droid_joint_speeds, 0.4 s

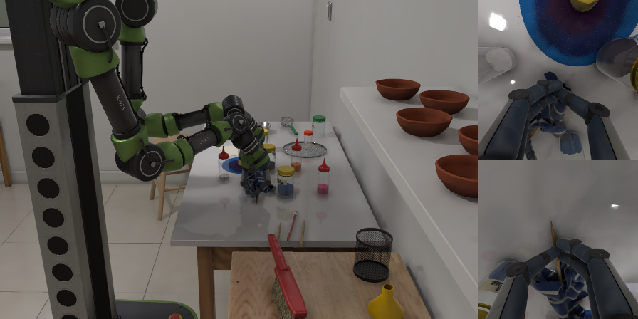R joints -49 11 87 -31 -72 -128, 447 123 25, 0 0 -100, -100 0 0, 0, tips 0 -6 143, 12 6 145, -12 6 145. L joints 8 -14 116 -14 -65 -159, 430 296 40, 0 0 -100, 89 46 0, 0, tips 0 2 141, 12 -3 143, -12 -7 145. Torso joints 618. Base. Camera 507 -1347 728, -7 93 -37, 100 7 -1

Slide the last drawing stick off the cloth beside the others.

[0.02, 0.02, 0.00, 0.03, 0.01, -0.07, 0.89, 0.000, -0.017, 0.000, 0.000, 0.015, 0.000, 0.000, 0.015, 0.000, 0.00, 0.00, 0.00, 0.00, 0.00, 0.00, 1.00, 0.000, 0.000, 0.000, 0.000, 0.000, 0.000, 0.000, 0.000, 0.000, 0.000, 0.000, 0.000, 0.000]
